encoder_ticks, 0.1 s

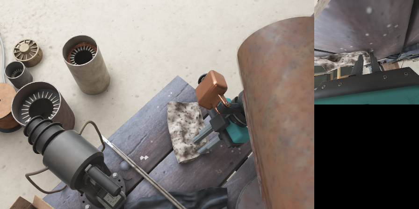R joints 49 49 70 -39 20 50, 774 -888 617, 29 -67 -69, 92 40 0, 20. Camera 1113 -912 1555, -43 -8 -90, 0 100 -9
2603,2602,2841,1602,2276,2613,20

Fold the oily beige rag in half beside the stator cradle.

2605,2602,2843,1606,2276,2609,13
